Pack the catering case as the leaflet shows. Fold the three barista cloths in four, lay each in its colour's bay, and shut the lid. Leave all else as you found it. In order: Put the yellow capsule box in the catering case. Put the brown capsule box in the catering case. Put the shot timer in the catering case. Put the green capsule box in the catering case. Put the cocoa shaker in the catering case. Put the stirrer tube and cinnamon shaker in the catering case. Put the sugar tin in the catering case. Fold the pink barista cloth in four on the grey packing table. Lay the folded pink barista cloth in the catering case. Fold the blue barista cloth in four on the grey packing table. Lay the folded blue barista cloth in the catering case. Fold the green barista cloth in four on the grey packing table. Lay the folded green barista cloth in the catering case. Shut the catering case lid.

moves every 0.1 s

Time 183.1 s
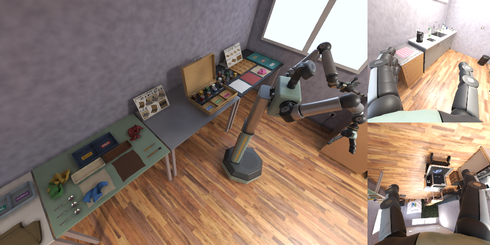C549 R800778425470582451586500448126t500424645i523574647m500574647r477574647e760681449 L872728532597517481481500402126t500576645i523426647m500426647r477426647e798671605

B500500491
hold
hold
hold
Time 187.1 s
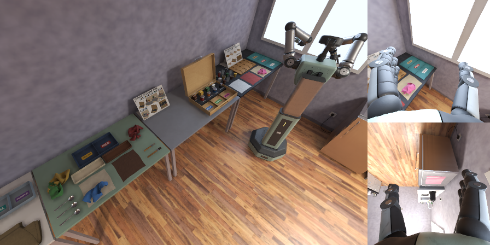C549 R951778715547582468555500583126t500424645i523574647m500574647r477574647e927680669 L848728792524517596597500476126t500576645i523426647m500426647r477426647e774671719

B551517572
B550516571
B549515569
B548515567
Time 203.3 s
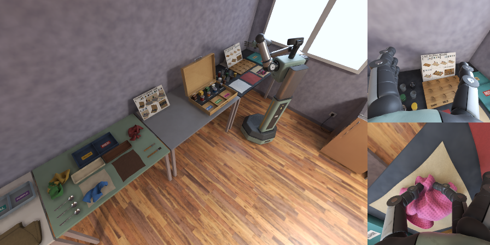C549 R822896850500600500401500486017t500481644i523602629m500515645r477602629e876779824 L726763837456517588589500545126t500576645i523426647m500426647r477426647e714706734

Rt500512496i500495504m500483493r500494505
Rt500515494i500494505m500479490r500494505
Rt500513495i500494505r500494505
Rt500514494i500494505m500482491r500494505
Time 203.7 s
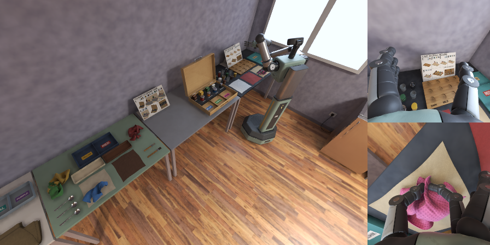C549 R822897850500600500401500486001t500487642i523597634m500505642r477596635e875779824 L726763837456517588589500545126t500576645i523426647m500426647r477426647e714706734

Rt500515494i500493505m500481490r500493504
Rt500516493i500493504m500480489r500493504
Ri500493504m500479489r500493504
Ri500493504r500493504
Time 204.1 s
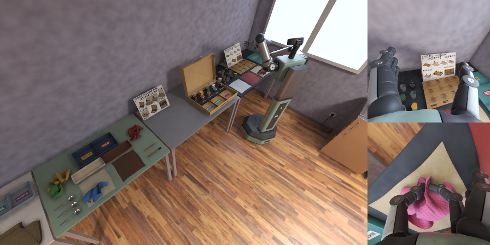C549 R822897850500600500401500486000t500488643i523589639m500505642r477588640e875779824 L726763837456517588589500545126t500576645i523426647m500426647r477426647e714706734

Ri500493504r500493504
Rt500516493i500493504r500493504
Ri500493503r500494503
Ri500495503
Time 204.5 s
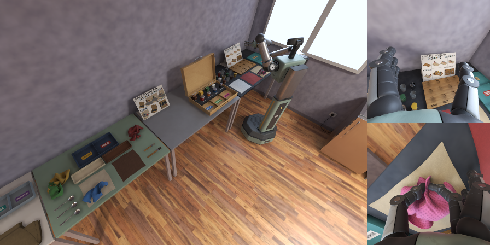C549 R822897850500600500401500486000t500488643i523581643m500505643r477580644e875779824 L726763837456517588589500545126t500576645i523426647m500426647r477426647e714706734

Rm500478488
Rt500517492i500498501
hold
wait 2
R500497499
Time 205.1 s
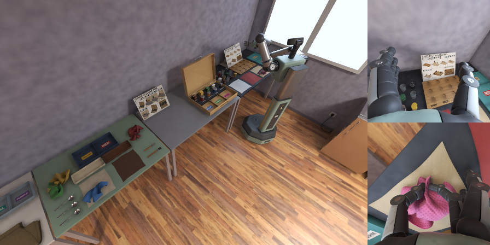C549 R822896850500600500401500486000t500488643i523577645m500505643r477578645e876779824 L726763837456517588589500545126t500576645i523426647m500426647r477426647e714706734

R500493499
R499488500
R498485500
R499484500
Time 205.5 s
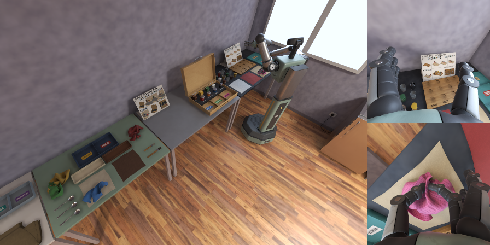C549 R822891850500600500401500486000t500488643i523577645m500505643r477578645e876777824 L726763837456517588589500545126t500576645i523426647m500426647r477426647e714706734

R499483501
R499483502
R500483502
R499482502
